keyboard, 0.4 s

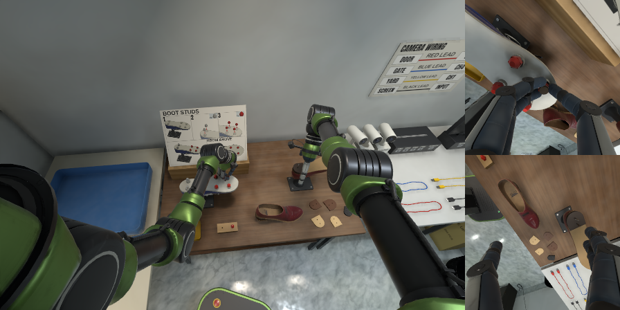R 292 752 503, 0 100 0, 28 0 96, 126, tips 0 -75 146, 12 74 147, -12 74 147. L -25 878 541, -2 100 -2, 76 3 64, 5, tips 0 17 144, 12 -3 145, -12 -7 147. Base. Camera 1841, 0 80 60, 100 0 0

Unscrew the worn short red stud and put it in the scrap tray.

L> r5 w1 e30 j1 z6 thumb 0 12 4 index 0 -3 0 middle 0 -16 6
